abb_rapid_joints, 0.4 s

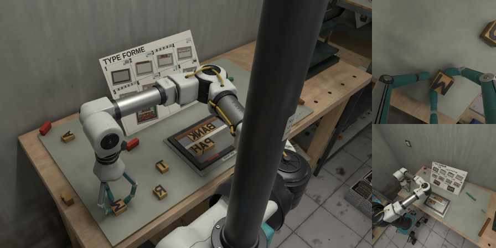R joints 91 27 -89 110 -92 90 83, 405 9 32, 0 1 -100, -100 0 0, 37, tips 0 -16 200, 27 16 200, -25 14 199. Torso joints 326. Base. Camera -116 242 854, 53 -52 -67, -66 -75 5
MoveAbsJ [90.8,27.0,-88.9,110.4,-92.1,90.3,83.5], vmax, fine, tool0;
g_MoveTo 37.5;
Set_thumb [0.0,-15.9,199.5];
Set_index [26.8,15.6,199.6];
Set_middle [-24.9,13.8,199.4];
Set_torso [326.0];
Set_base [0.0,0.0,0.0];

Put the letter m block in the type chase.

g_MoveTo 31.5;
Set_thumb [0.0,-7.5,199.5];
Set_index [26.4,16.1,199.4];
Set_middle [-23.6,13.7,199.9];
Set_base [0.0,-0.1,0.0];
